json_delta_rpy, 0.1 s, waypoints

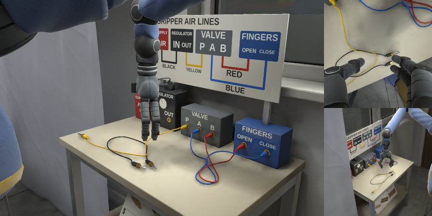R 597 -212 106, 0 2 -100, -81 -59 -1, 72, tips 0 -48 176, 15 46 178, -15 46 178. Camera -191 -627 447, 87 40 -29, 42 -91 -1

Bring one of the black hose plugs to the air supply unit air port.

{"arm": {"position": {"x": -23.6, "y": 4.3, "z": -1.3}, "rotation": {"roll": -0.3, "pitch": -0.3, "yaw": 42.4}, "thumb": {"thumb_x": 0.0, "thumb_y": -0.4, "thumb_z": 0.0}, "index": {"index_x": 0.0, "index_y": -0.1, "index_z": -0.6}, "middle": {"middle_x": 0.0, "middle_y": 0.1, "middle_z": 0.0}}}
